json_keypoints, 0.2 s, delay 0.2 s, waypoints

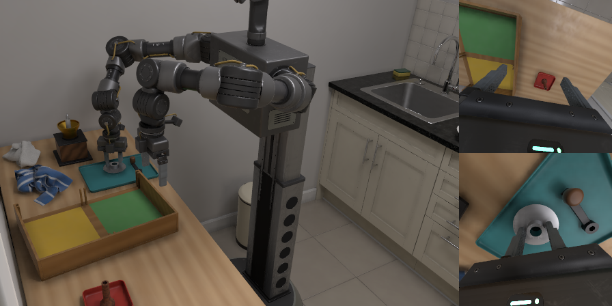R 478 -344 29, 0 0 -100, -84 54 0, 42. L 538 233 326, 0 0 -100, 0 100 0, 110. Base. Camera 957 1265 1010, -48 -73 -49, -85 52 5
{"right": {"points": [478.3, -343.1, 148.6, 504.5, -360.5, 28.7, 452.1, -326.9, 28.5]}, "left": {"points": [538.4, 233.0, 446.2, 538.3, 298.0, 326.2, 538.4, 168.0, 326.2]}, "base": [0.0, 0.0, 0.000]}

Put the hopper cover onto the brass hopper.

{"right": {"points": [478.1, -343.6, 154.6, 496.4, -355.7, 34.6, 460.1, -331.6, 34.6]}, "left": {"points": [538.5, 232.0, 446.3, 538.5, 297.0, 326.3, 538.5, 167.0, 326.3]}}
